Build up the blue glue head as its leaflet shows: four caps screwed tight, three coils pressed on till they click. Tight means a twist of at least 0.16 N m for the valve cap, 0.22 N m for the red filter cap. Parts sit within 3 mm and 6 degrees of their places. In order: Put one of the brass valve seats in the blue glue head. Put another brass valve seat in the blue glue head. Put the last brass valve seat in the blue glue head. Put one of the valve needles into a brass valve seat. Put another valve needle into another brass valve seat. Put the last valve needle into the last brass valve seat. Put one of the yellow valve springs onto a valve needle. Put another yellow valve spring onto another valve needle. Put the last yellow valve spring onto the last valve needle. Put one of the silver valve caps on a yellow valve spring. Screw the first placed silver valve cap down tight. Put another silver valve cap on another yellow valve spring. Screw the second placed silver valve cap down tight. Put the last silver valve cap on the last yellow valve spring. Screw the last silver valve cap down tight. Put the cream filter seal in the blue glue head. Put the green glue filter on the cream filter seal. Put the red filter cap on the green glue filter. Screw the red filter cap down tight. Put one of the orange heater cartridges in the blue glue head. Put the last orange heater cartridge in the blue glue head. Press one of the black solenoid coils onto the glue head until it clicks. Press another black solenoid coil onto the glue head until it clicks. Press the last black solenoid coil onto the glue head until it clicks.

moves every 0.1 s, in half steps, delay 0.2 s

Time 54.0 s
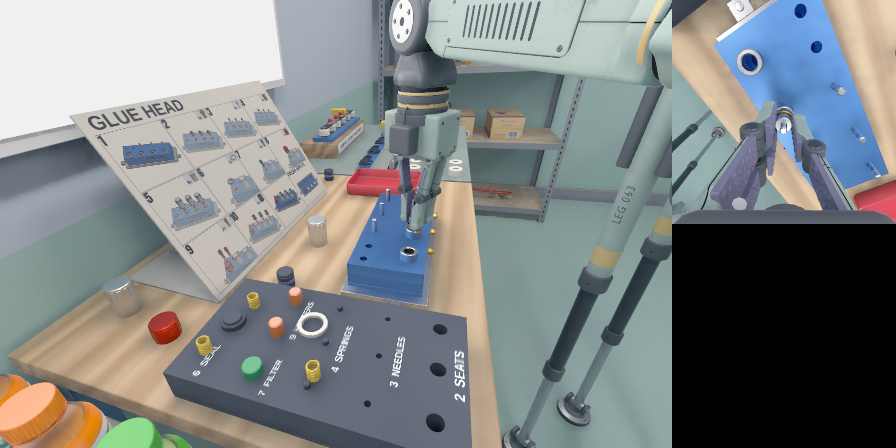C529 R529557355500600500434500576016e569507274

hold
hold
R500486500
R502464500
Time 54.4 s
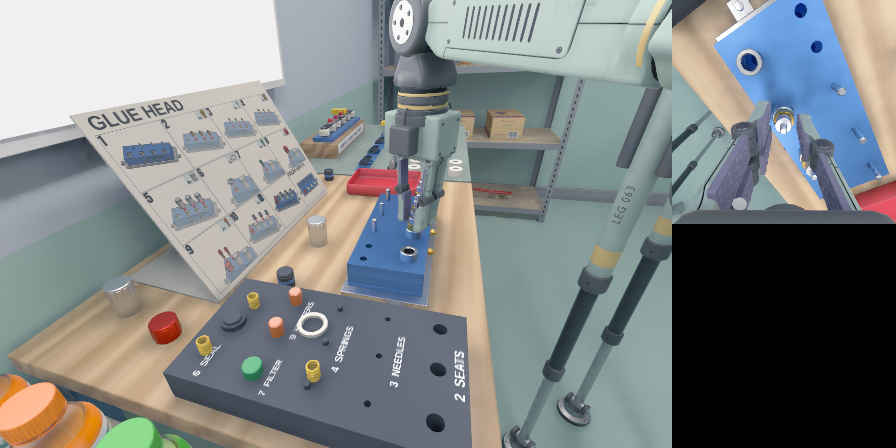C529 R529557355500600500434500575025e569507274

R487450492500496500505e509474507
R462450479500488500500
R436466466500480500500
R417492457500474500497
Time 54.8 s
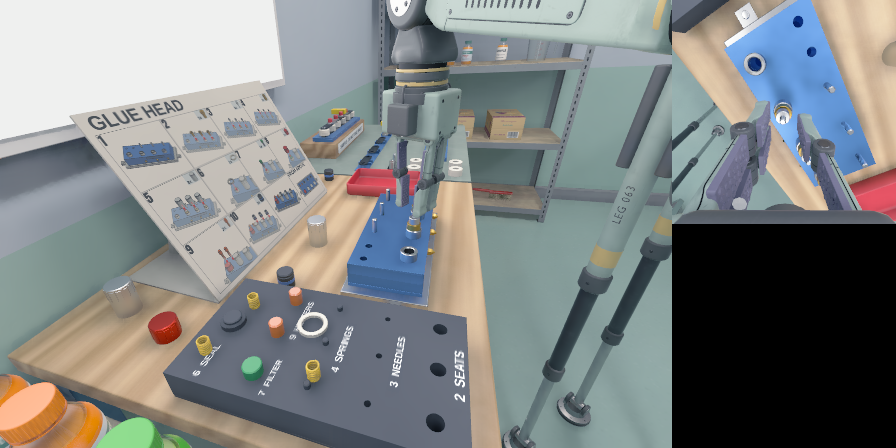C529 R525548352500600500431500573030e571503276

R407512452500470500500
R407520450500470500500e483510510
R410522449500470502500e482508512
R406520448500468502500e473512519
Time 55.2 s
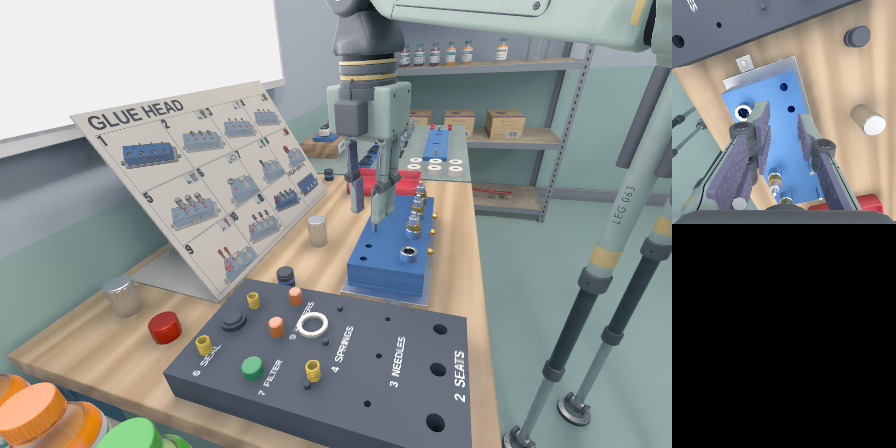C529 R506548342501600501417501556027e567505278

R406522448498470502500e469516524
R407522450498470502500e466516528
R415520453500472502500e468516528
R423522456500474504500
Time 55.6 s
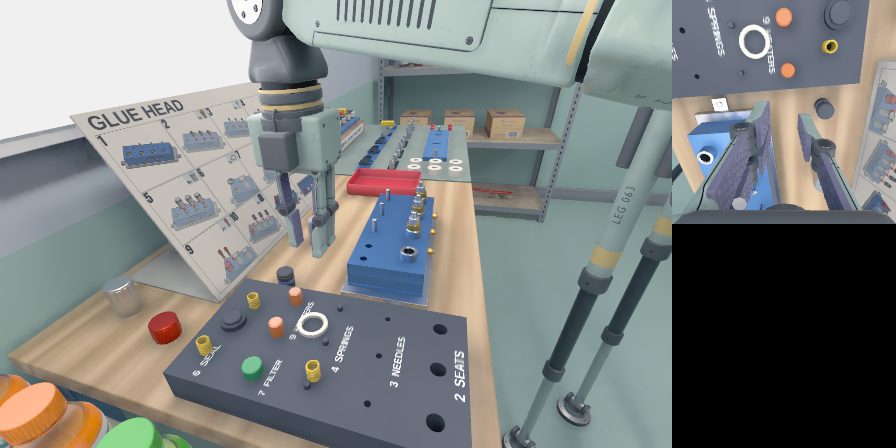C529 R486552331501600500407501536027e560508283

R442524467498480504500
R464524479498488502500
R481520490500494502500
R491512495
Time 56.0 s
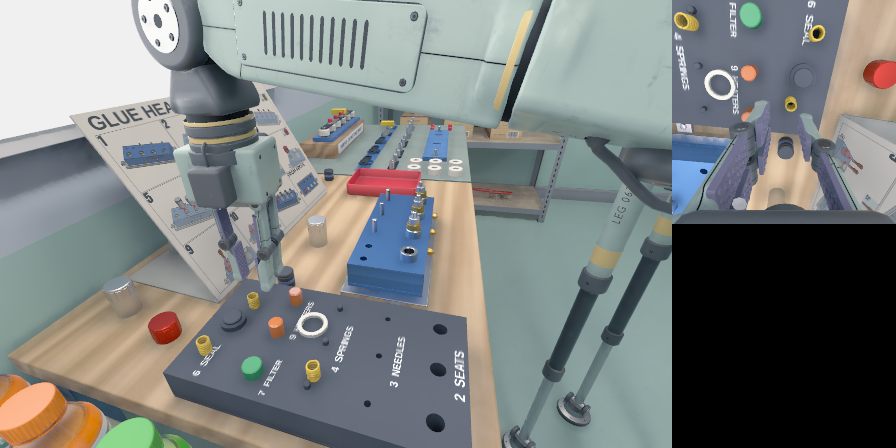C529 R473557323501600500402501521027e554512288

R498504500
hold
hold
hold
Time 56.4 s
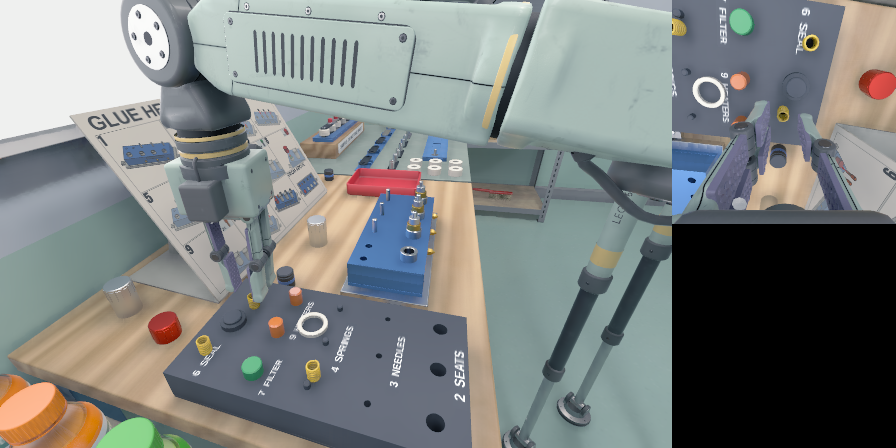C529 R472559323500600500402500520027e554513288

R500514500
R500528502
R500530500
R500522500
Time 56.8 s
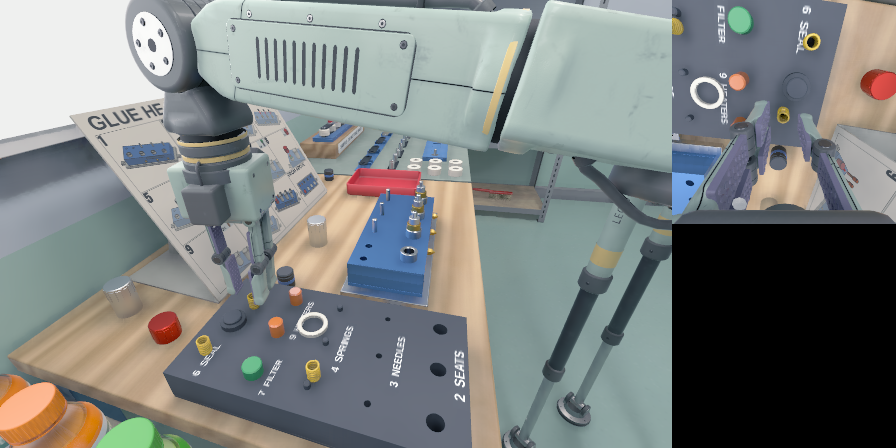C529 R472562323500600500402500520027e554514287

R502512500
R500506500
R500502500
hold
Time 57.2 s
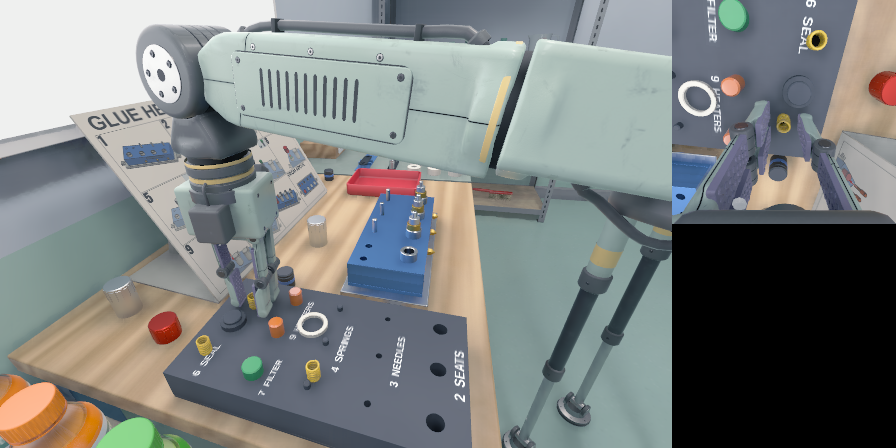C529 R472565323500600500402500520027e554516286

R500500500500500500479
hold
hold
hold
hold
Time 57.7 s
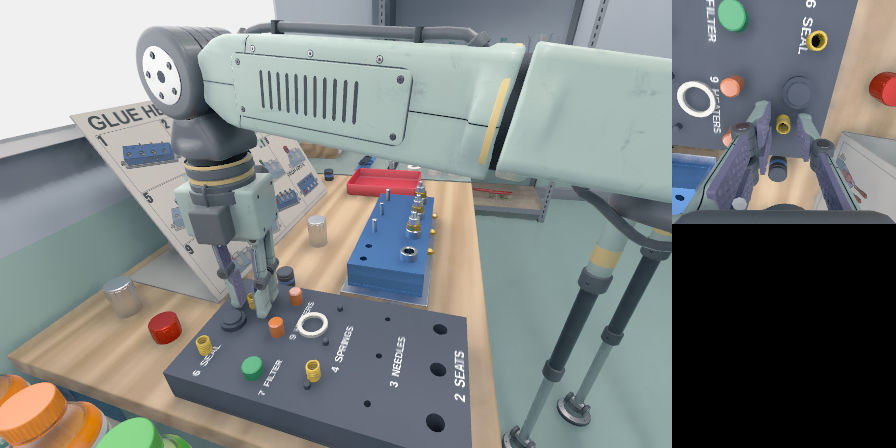C529 R472565323500600500402500520019e554516287

hold
hold
hold
hold
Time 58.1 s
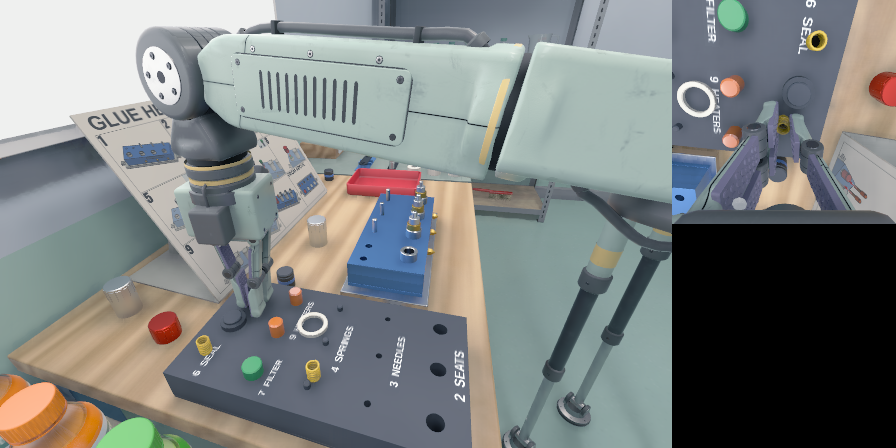C529 R472565323500600500402500520011e554516287

hold
R505480507e503482504
R516462516500502500500
R538458537500506500500
R560466556500508500500
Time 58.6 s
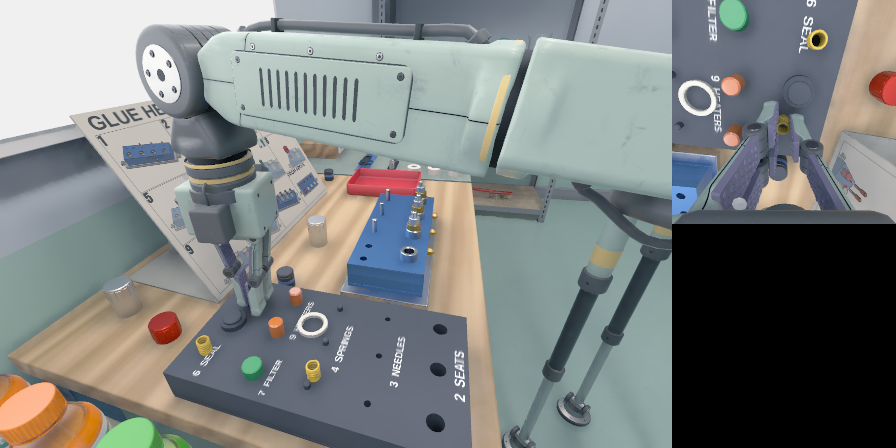C529 R473562324500600500402500520010e555513287

R571474563500508500500e524470487
R575480566500508498500
R578484568500508498500
R576488568500508498500
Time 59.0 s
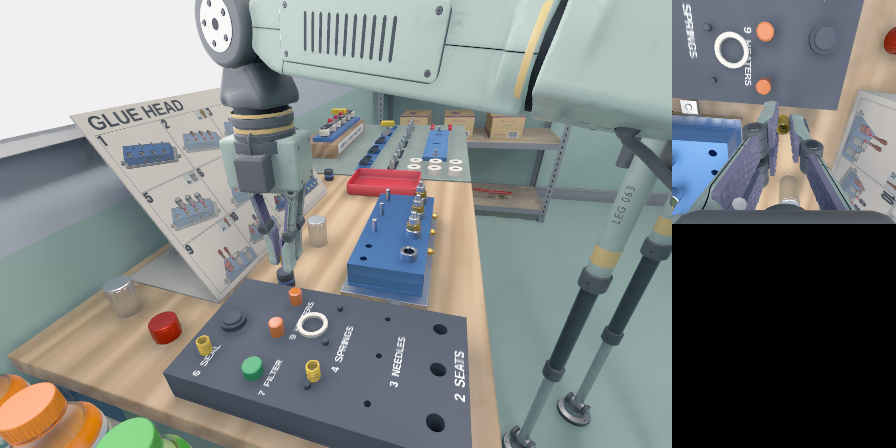C529 R486555336499600500403499526010e560507284

R576486570500508498500
R574484570502508498500e494506503
R574484570502508498500
R574486568500508498500
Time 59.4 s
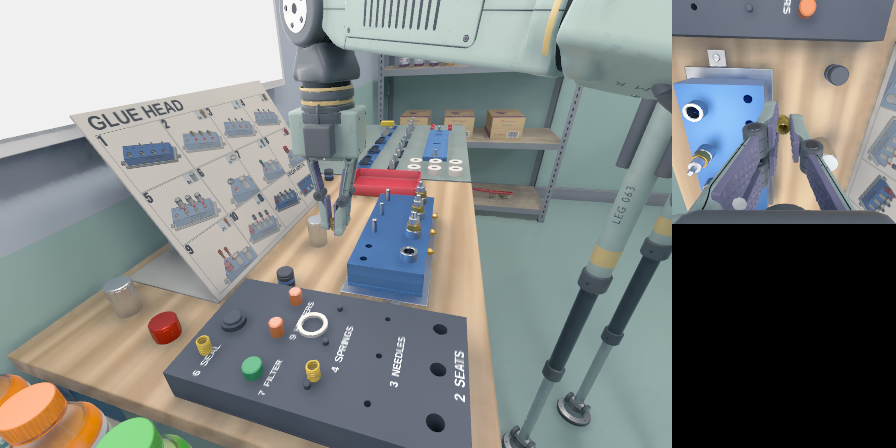C529 R503552351499600499405499532010e561506283

R576486570500510498500
R574488570500510498500e493480523
R576490570500508498500e482494528
R573490565502508498500e472512531
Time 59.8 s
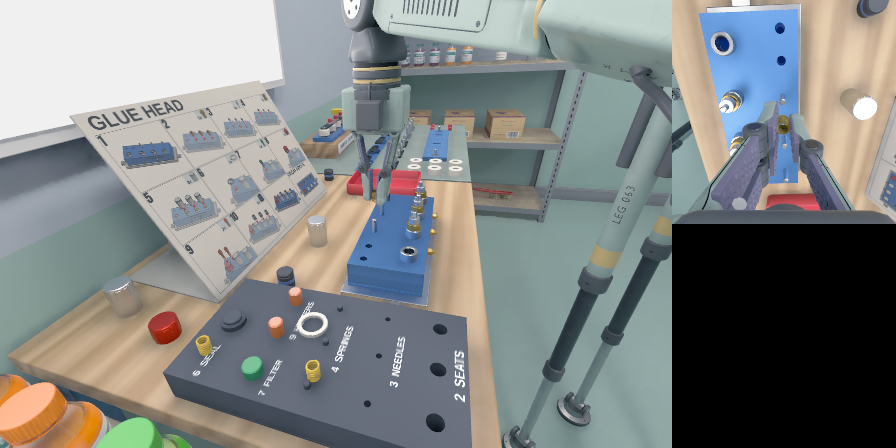C529 R520549366500600500408500538010e560502288

R565494558502508498500e476506531
R554498549500506500500
R538506535500504500500
R522514521
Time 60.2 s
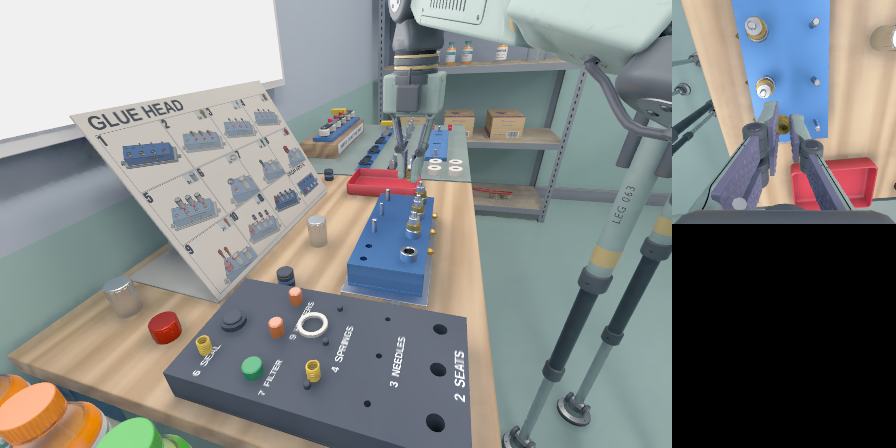C529 R535547380500600500410500544010e555503294

R511514509
hold
hold
R500500500
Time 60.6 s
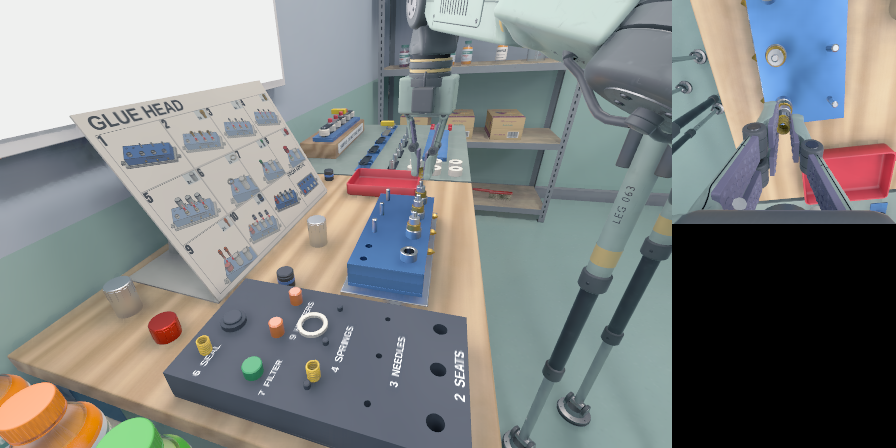C529 R539550384500600500411500545010e554503296

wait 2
R500502500
R498506502
R498510502
R498510502
R500510500
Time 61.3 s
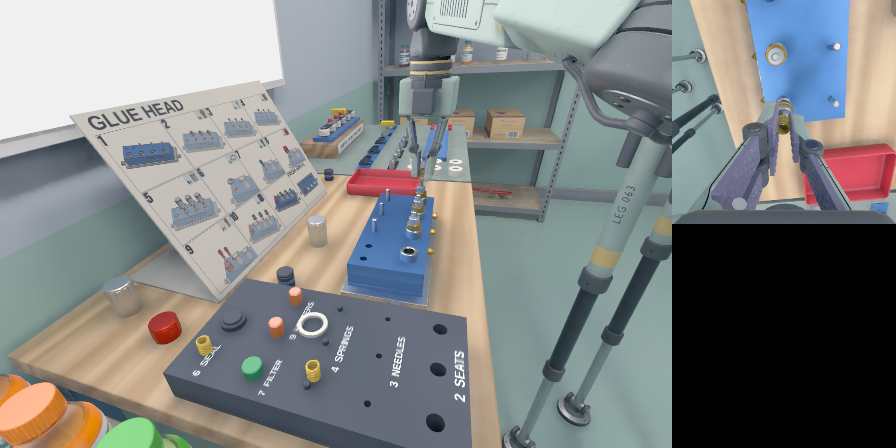C529 R539550384500600500410500545010e554503296

R500510500
R500510500
R500510500
R500506500
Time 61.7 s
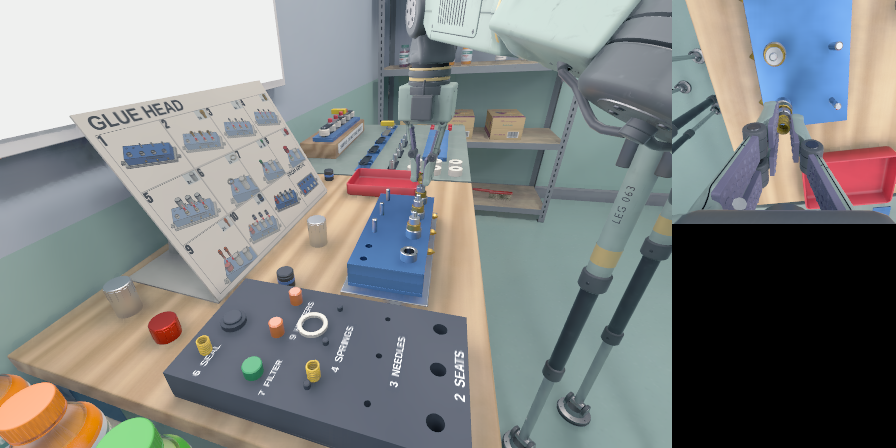C529 R539553384500600500410500545010e553504296

R500502500
hold
hold
R500500500500500500514
R500500500500500500513
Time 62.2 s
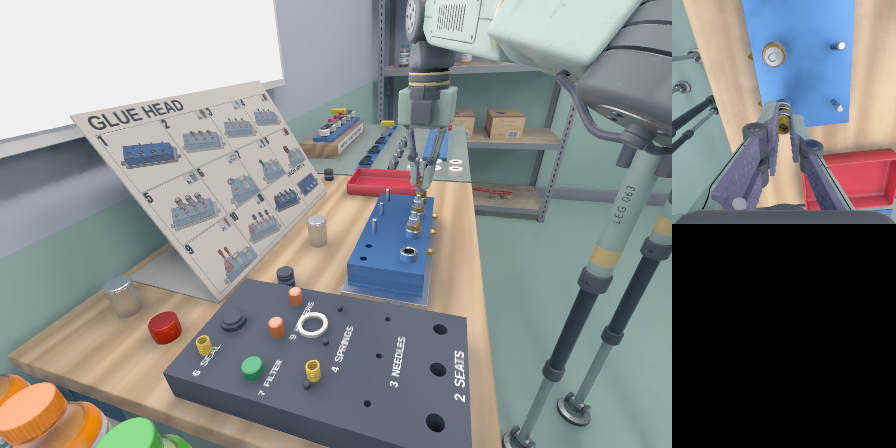C529 R539554384500600500410500545010e553505296

hold
hold
hold
hold
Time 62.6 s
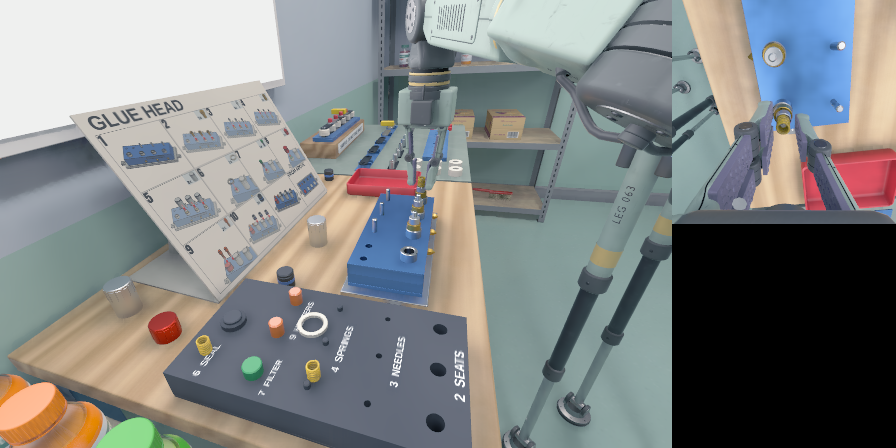C529 R539554384500600500410500545024e553505296

R500488500
R498466498
R485460476500500500503
R465476437
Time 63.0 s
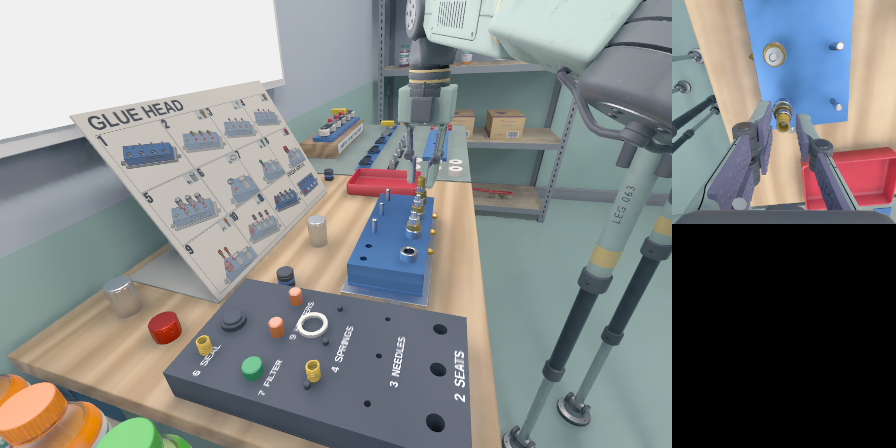C529 R539550384500600500411500545024e554503296

R451494411500500500497
R446508403e532528435
R444514402e533528442
R444514402e533528448
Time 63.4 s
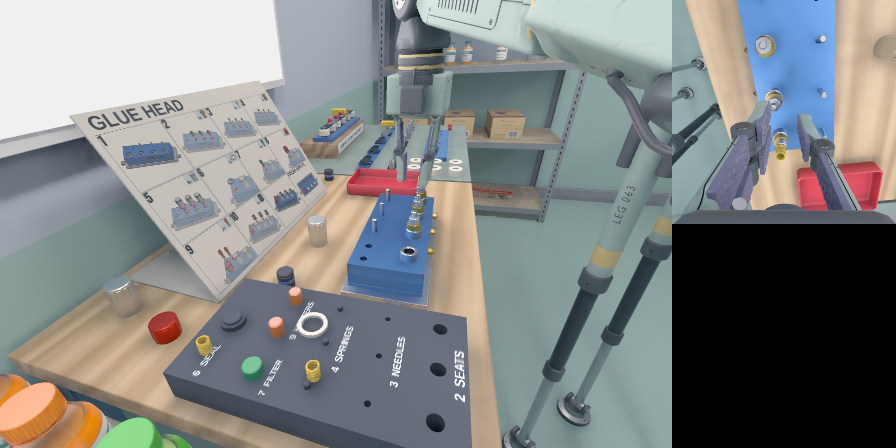C529 R529548367500600500411500545021e559508284

R444512402e530528453
R444512400e529526459
R447512405e534504466
R449514405e538488472
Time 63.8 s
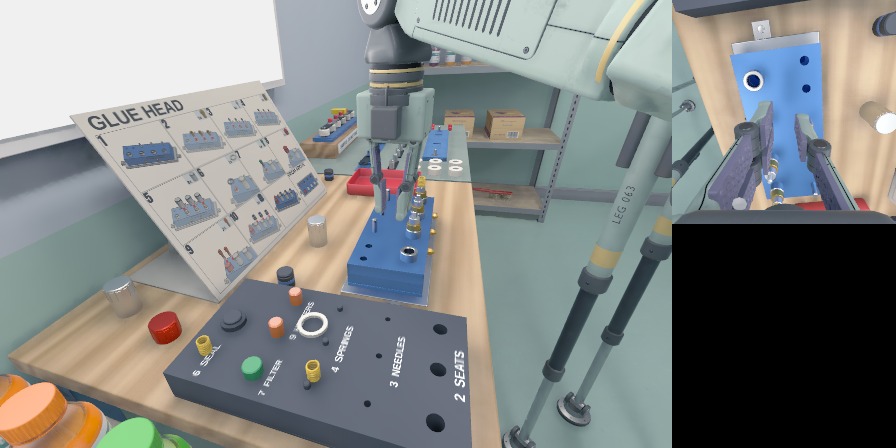C529 R517550345500600501411500545021e566514273

R448512403e531496476
R448510401e519514480
R448510401e512516485
R449510403e507514489
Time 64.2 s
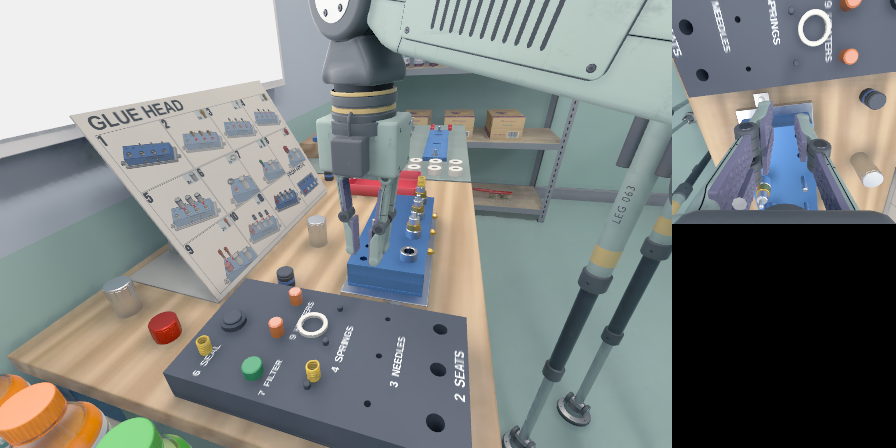C529 R505553323500600500411500545021e573514268

R453512408e503512492
R457514420e503512494
R467520438e496514498
R479522461e498512498
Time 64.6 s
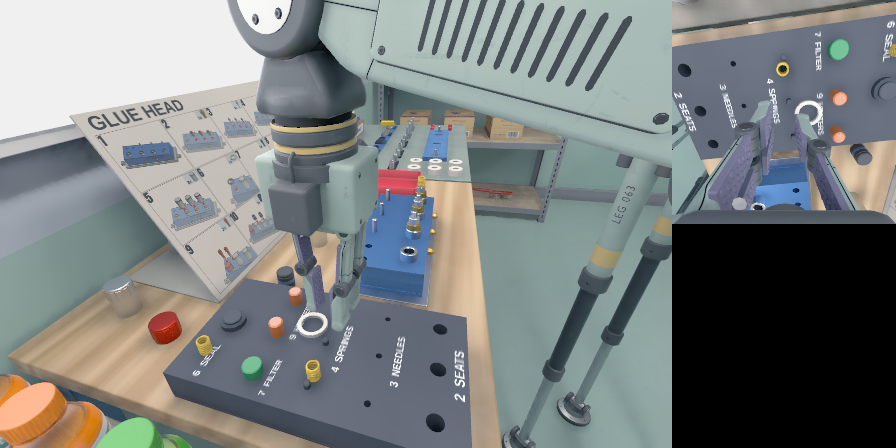C529 R495556303500600501411500545021e574518266

R488518480
R495510491
R498504498
R500502500500500500500
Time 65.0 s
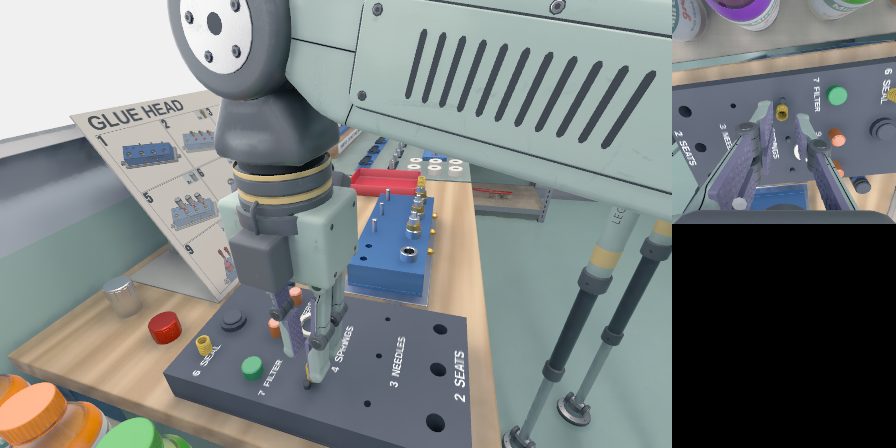C529 R492559297500600500411500545021e574520265

hold
hold
R502512500
R504522500
R502524500
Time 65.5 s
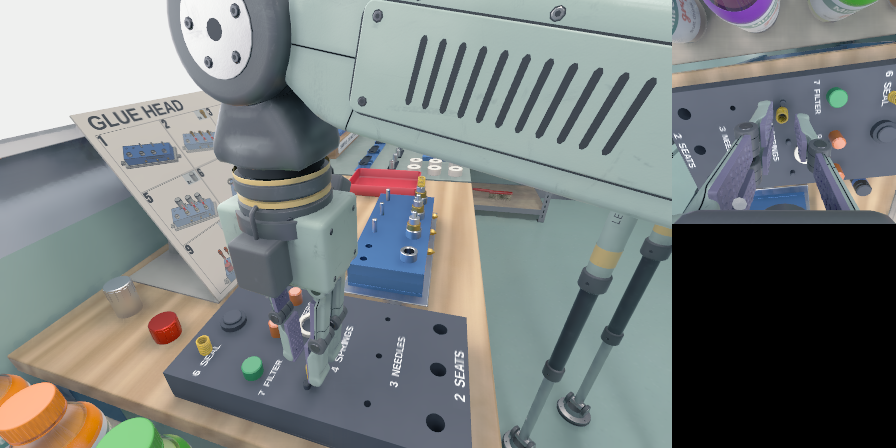C529 R492560297500600500411500545021e574520265

R502518500
R500512500
R500506498
R500502500
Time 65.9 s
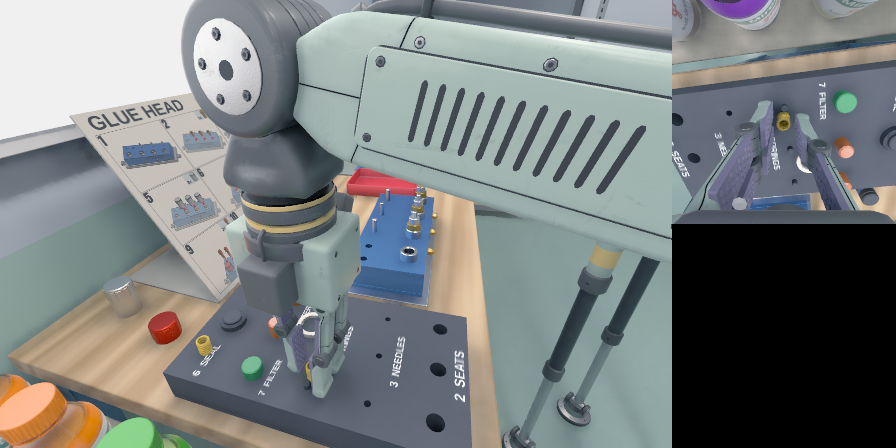C529 R492565297500600500411500545021e574523264

R500500500500500500485
hold
hold
hold
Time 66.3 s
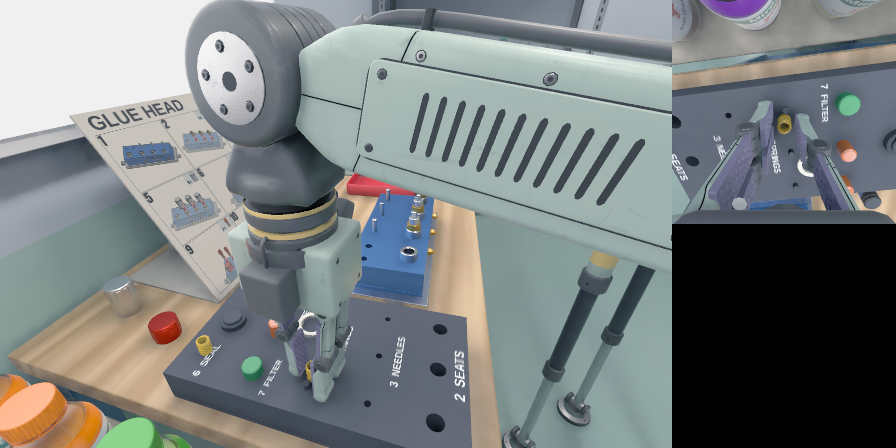C529 R492565297500600500411500545018e574523264

hold
hold
hold
hold
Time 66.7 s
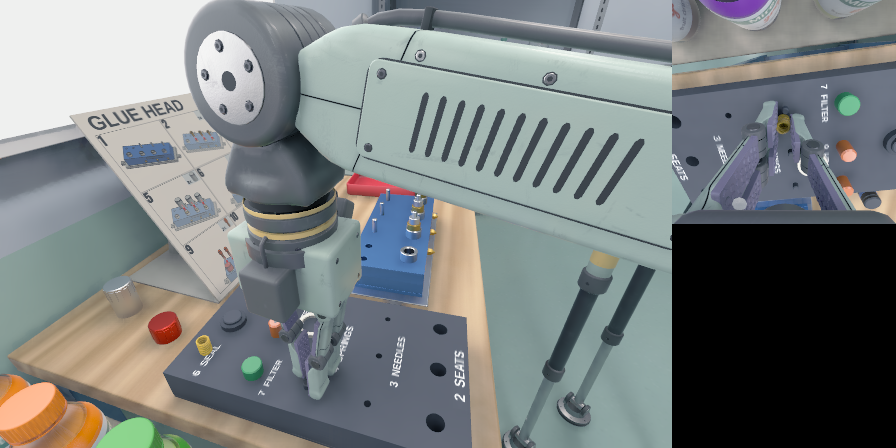C529 R492565297500600500411500545011e574523264

R503478506
R508458517
R525458545e503470506
R541468574e505472505
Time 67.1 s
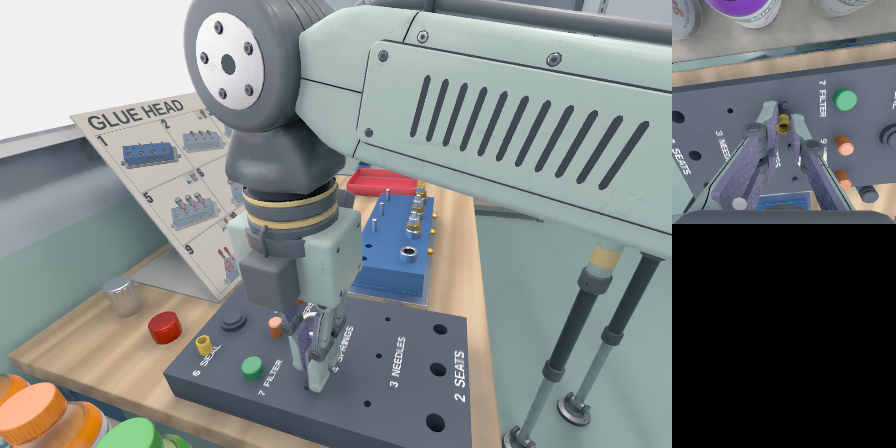C529 R493560299500600500410500545011e574521265

R548474587e501480506
R551480593e497482508
R555482595e493482511
R555480591e490480515
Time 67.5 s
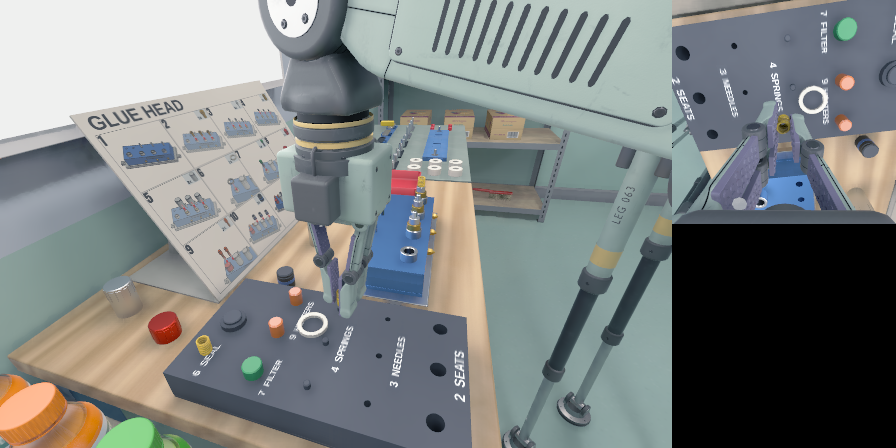C529 R503554317499600499411500545011e575515266

R555482591e485480520
R553484593e481480524
R553484593e478476530
R555482593e475472535
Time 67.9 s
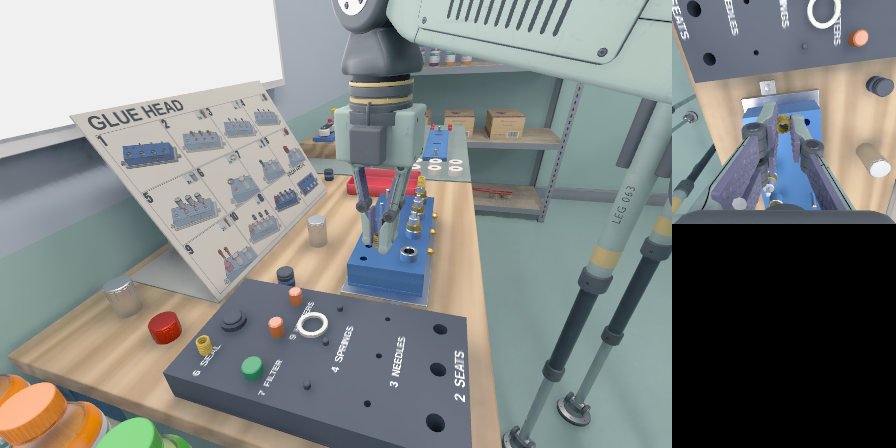C529 R515550337499600499411500545011e572511270

R557482596e475470539
R555484593e473470543
R548492585e475474543
R541500574
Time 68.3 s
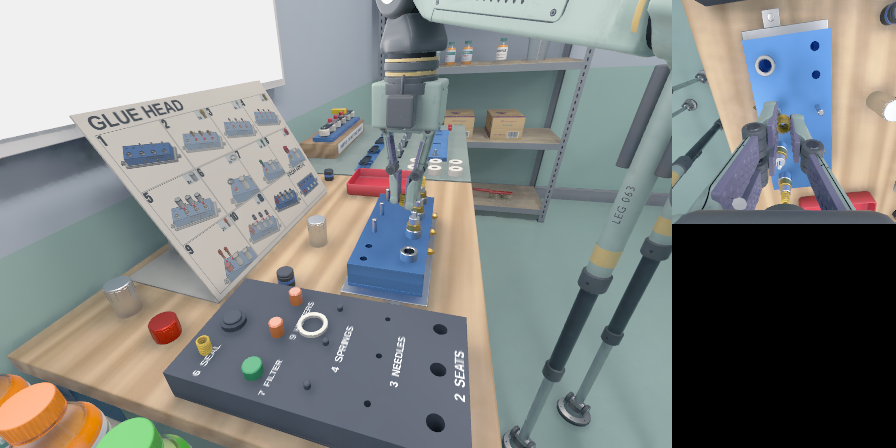C529 R528547358500600499411500545011e567504279

R530510550
R517516528
R505514511
R500508502
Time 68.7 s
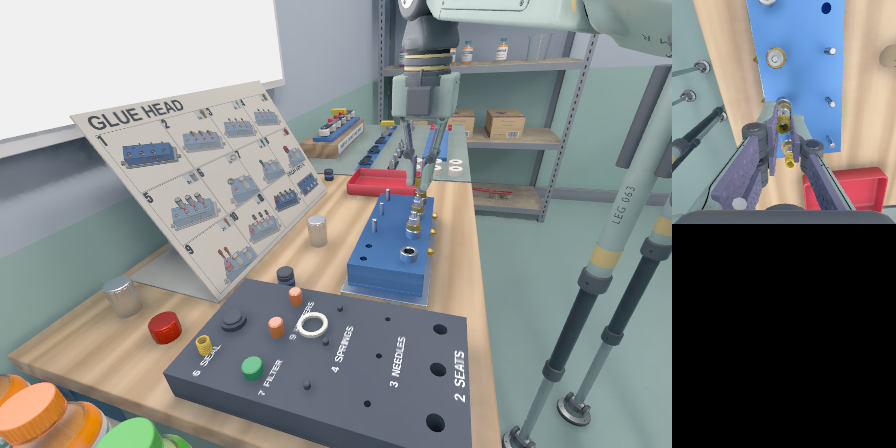C529 R534548369500600500411500545011e563501285

hold
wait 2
R500502500
R500506500
R500508498
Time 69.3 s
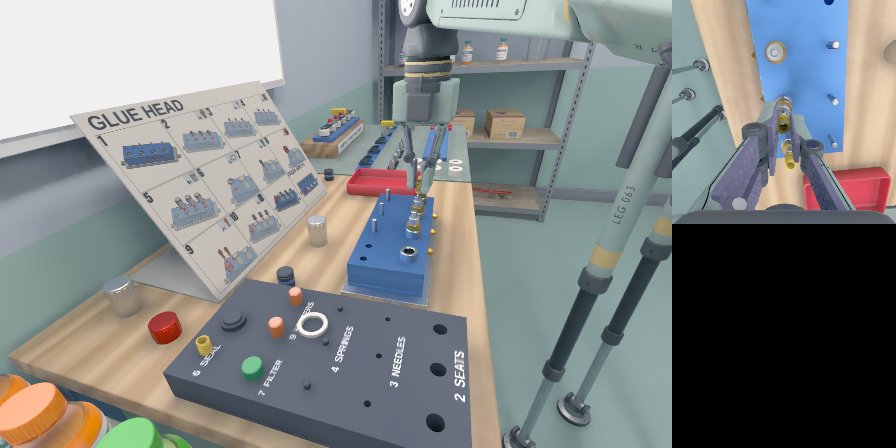C529 R534549370500600500411500545011e562502285

R500510498
R500510500
R500510500
R502510500
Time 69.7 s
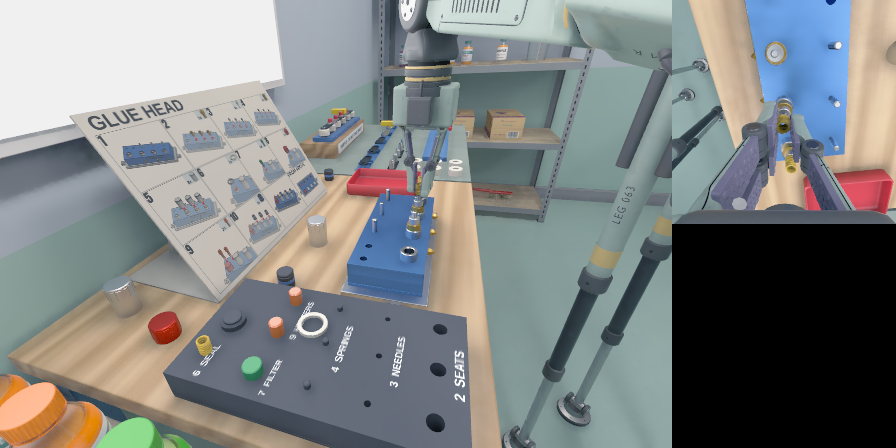C529 R534551369500600500411500545011e562503284

R502510498
R500508498
R500504500
hold
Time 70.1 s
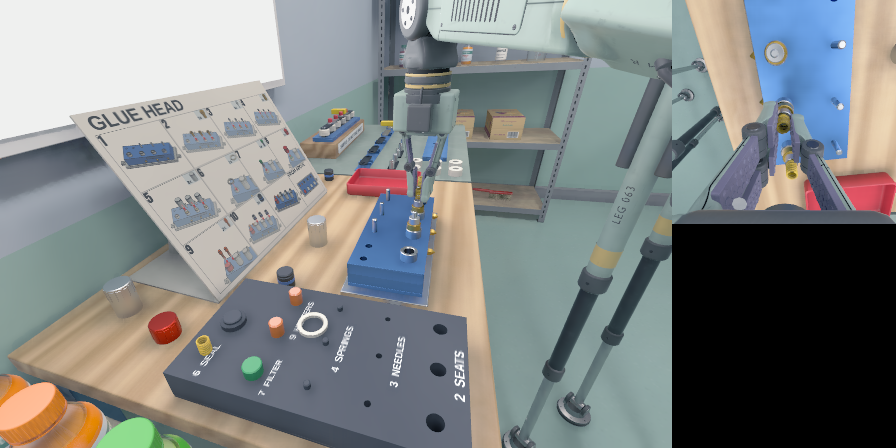C529 R535553369500600500411500545011e562504284

R500502500
hold
hold
R500502500500500500514
R500502500500500500512
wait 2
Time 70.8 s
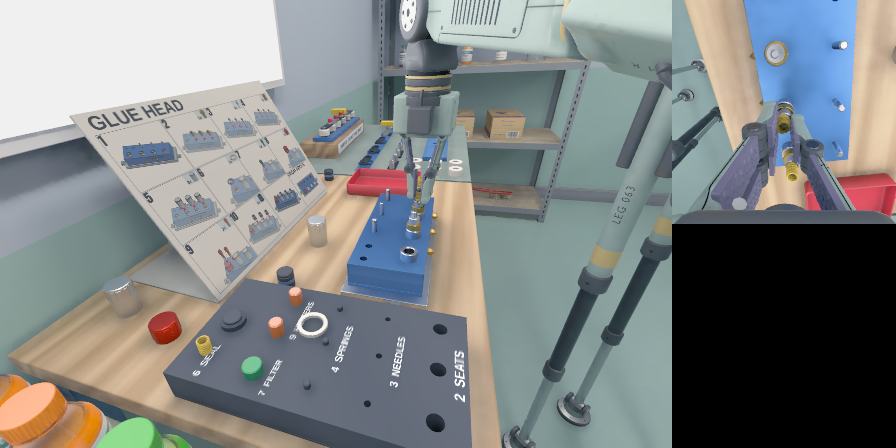C529 R535554369500600500411500545014e562504284

R500494500500500500504
R498476498
R491458493
R465462470500504500500
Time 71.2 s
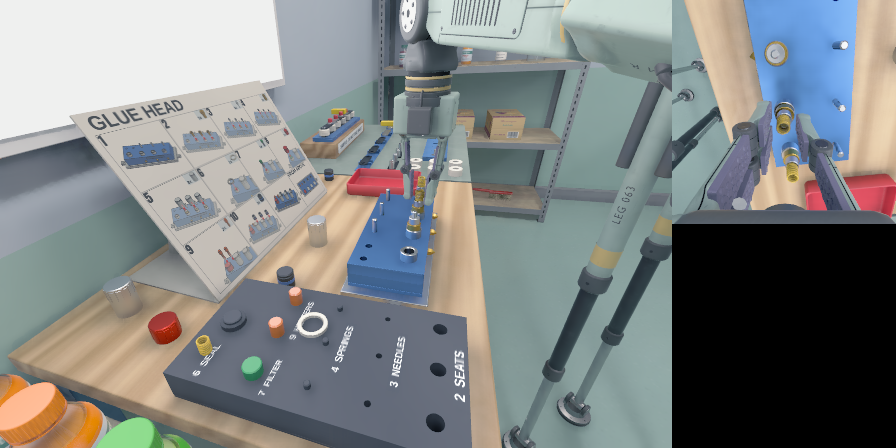C529 R534553369500600500411500545026e562503284

R434478444500508500500
R418496429500508500500e507520479
R416506429500508500500e504520482
R420512432498508500500e500524486
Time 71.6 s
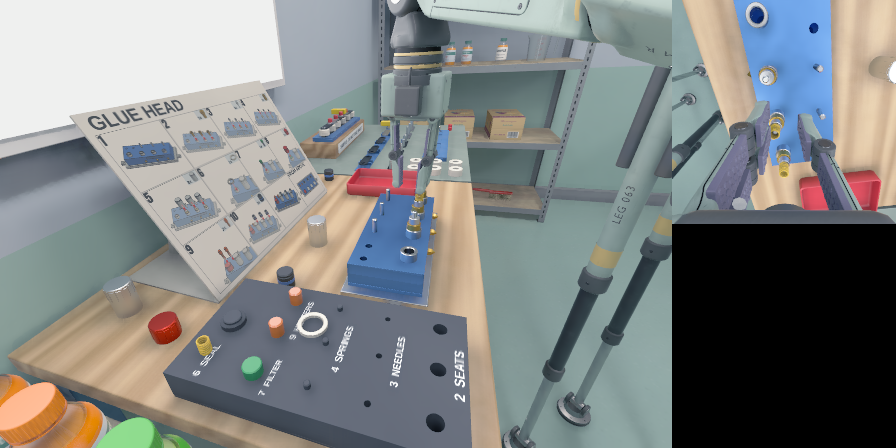C529 R524546361500600501412500548027e564505281

R418518427498508502500e498526488
R418518427500510502500e495524491
R420516430500510502500e492520497
R420514434498508502500e487514506
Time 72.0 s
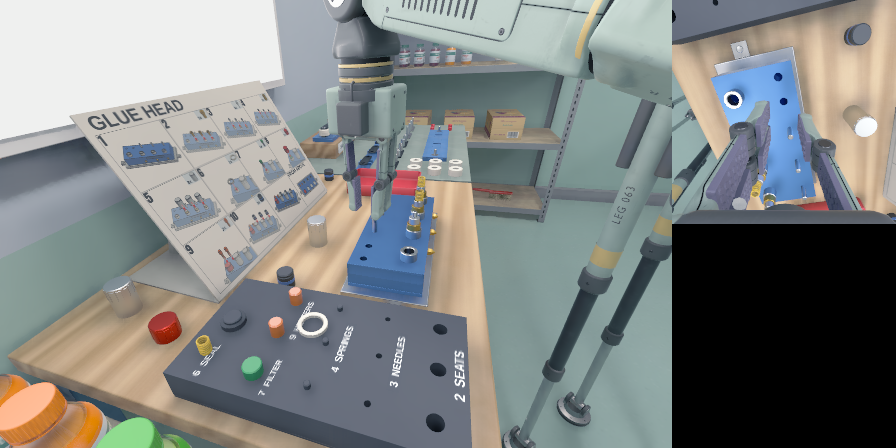C529 R506549345501600500416500553027e563511278

R420514434498508502500
R418514429500508502500
R417514423500508502500
R421514426498508502500e477508525
